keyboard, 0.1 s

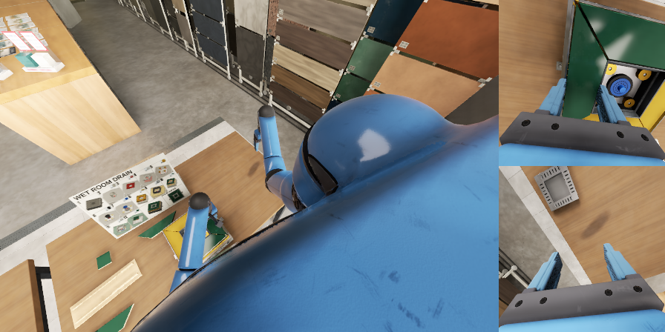R 76 722 603, 0 100 -1, -90 0 -43, 74. L -196 825 220, -4 100 -4, -75 -5 -66, 54. Base. Camera 942, 0 84 54, 100 0 0

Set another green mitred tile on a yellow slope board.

L> z10
